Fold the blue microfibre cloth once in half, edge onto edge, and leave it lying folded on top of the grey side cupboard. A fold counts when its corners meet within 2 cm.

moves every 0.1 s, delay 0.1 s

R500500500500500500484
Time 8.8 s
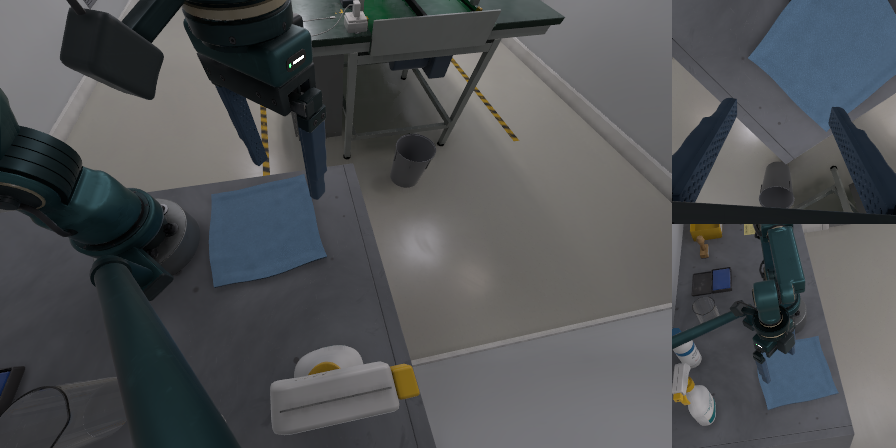C562 R485554295500600500417500556080

R499504504500505500500
R499509511500512500477
R498517519500521500500
R497523526500528500484
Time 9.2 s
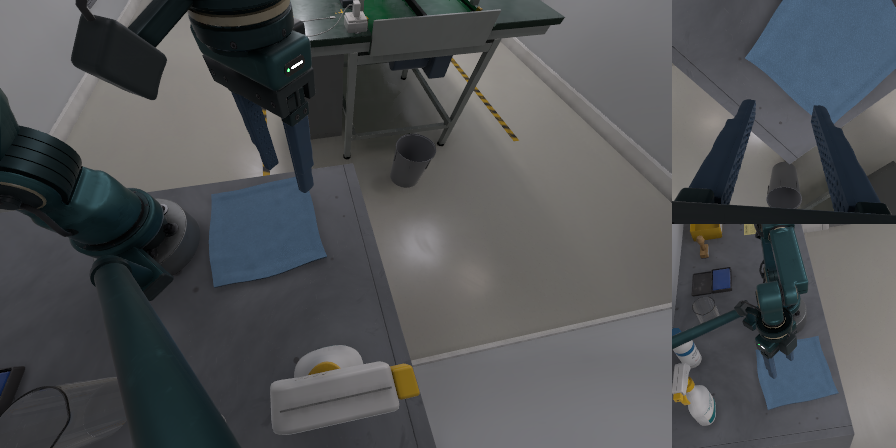C562 R484555297500600500422500563048

R496527530500534500500
R495529532500536500500
R495530532501537500500
R495531531501537500500
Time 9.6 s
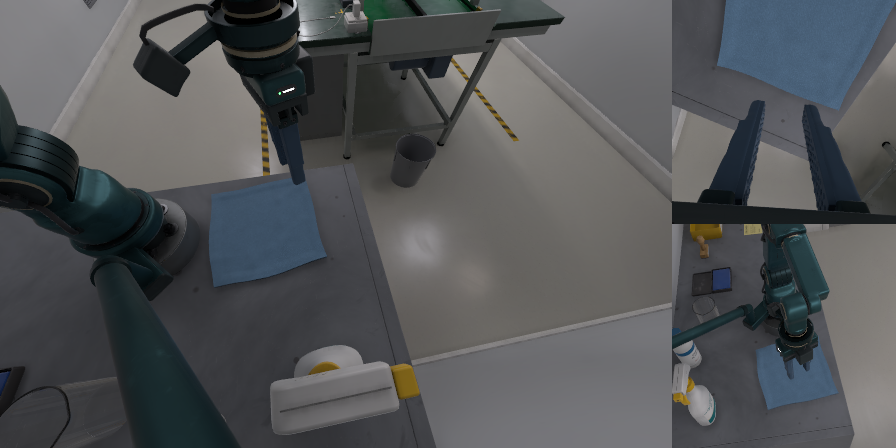C562 R483565307500600499452501588032

R496532530501538500500
R496532530501538500500
R496533529501538500500
R496533528501537500500
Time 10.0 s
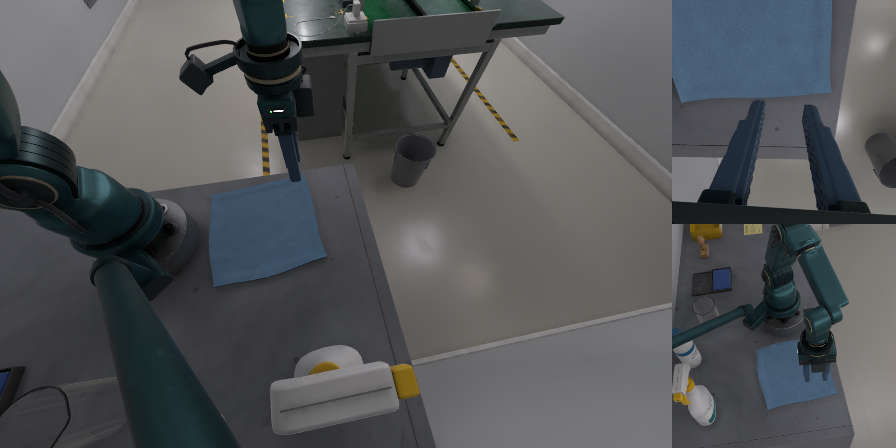C562 R481577319500600500499500600032

R497533525500535500500
R497531522500532500500
R498527517500527499500
R498521512501522499500
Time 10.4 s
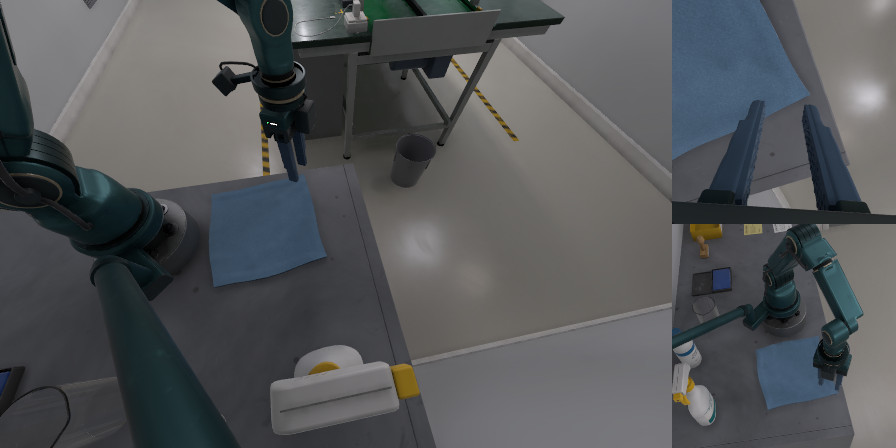C562 R480588326500600499537501593032

R499514507501515500500
R500507504
R500503502
hold
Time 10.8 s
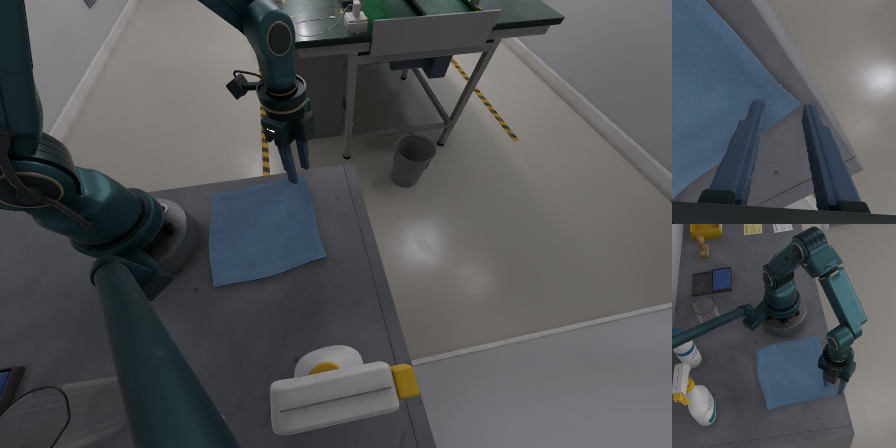C562 R480592328500600500549500587032

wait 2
R500500500
R501502500500499500500
R501505501500498500500
R501507501
R500507502500498499500
